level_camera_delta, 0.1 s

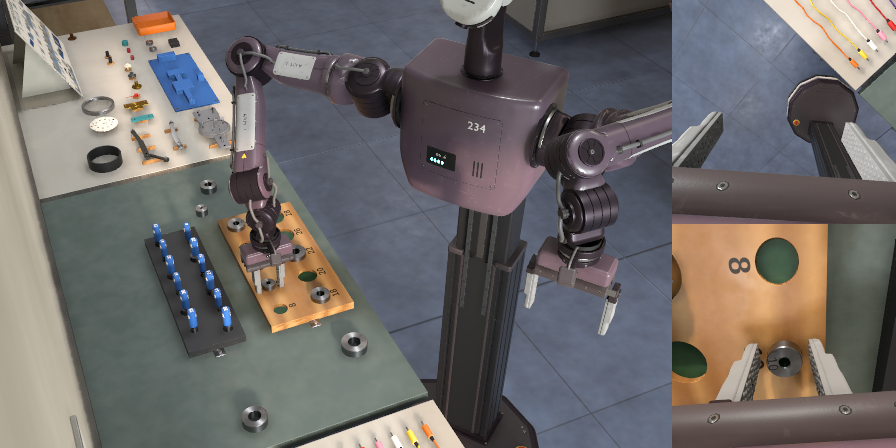R -171 1336 1472, 0 100 0, -92 0 -40, 44. L 353 950 974, 0 100 0, -86 0 51, 110. Base. Camera 1350, -1 62 79, 100 1 0

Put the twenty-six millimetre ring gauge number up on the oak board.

R500490499500500500500 L500500500 B500500500
